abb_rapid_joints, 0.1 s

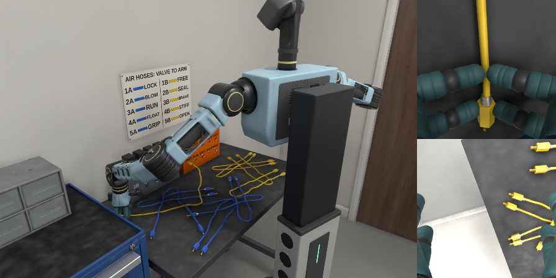R joints -40 65 32 136 70 -97 -61, 302 -364 1031, 0 0 -100, 0 100 0, 112, tips 19 -66 131, 19 66 131, -19 66 131, -19 -66 131. L joints -2 54 -10 71 58 -69 -37, 362 529 813, 0 0 -100, -89 45 0, 0, tips 19 8 109, 19 -9 109, -19 -13 108, -19 13 108. Torso joints 832. Base. Camera -662 764 1549, 79 -49 -37, -54 -84 -2
T_ROB_R: MoveAbsJ [-39.7,64.9,32.4,135.7,69.5,-96.6,-60.7], vmax, fine, tool0;
T_ROB_R: g_MoveTo 111.7;
T_ROB_R: Set_thumb [18.6,-66.0,131.1];
T_ROB_R: Set_index [18.6,65.9,131.1];
T_ROB_R: Set_middle [-18.6,65.9,131.1];
T_ROB_R: Set_ring [-18.6,-65.9,131.1];
T_ROB_L: MoveAbsJ [-2.4,54.2,-9.6,71.5,57.5,-69.3,-36.7], vmax, fine, tool0;
T_ROB_L: g_MoveTo 0.4;
T_ROB_L: Set_thumb [18.6,7.5,109.1];
T_ROB_L: Set_index [18.6,-9.0,108.7];
T_ROB_L: Set_middle [-18.6,-12.9,107.9];
T_ROB_L: Set_ring [-18.6,13.1,107.7];
Set_torso [832.0];
Set_base [0.0,0.0,0.0];

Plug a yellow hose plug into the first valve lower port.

T_ROB_R: MoveAbsJ [-39.7,64.8,32.5,135.7,69.5,-96.6,-60.8], vmax, fine, tool0;
T_ROB_R: Set_thumb [18.6,-65.8,131.2];
T_ROB_R: Set_index [18.6,65.7,131.2];
T_ROB_R: Set_middle [-18.6,65.7,131.2];
T_ROB_R: Set_ring [-18.6,-65.7,131.2];
T_ROB_L: MoveAbsJ [-4.1,56.1,-8.1,74.6,58.6,-70.8,-35.3], vmax, fine, tool0;
T_ROB_L: g_MoveTo 0.0;
T_ROB_L: Set_thumb [18.6,-4.0,98.4];
T_ROB_L: Set_index [18.6,8.3,93.2];
T_ROB_L: Set_middle [-18.6,3.5,94.4];
T_ROB_L: Set_ring [-18.6,-3.4,94.2];
Set_base [0.0,-0.1,0.0];
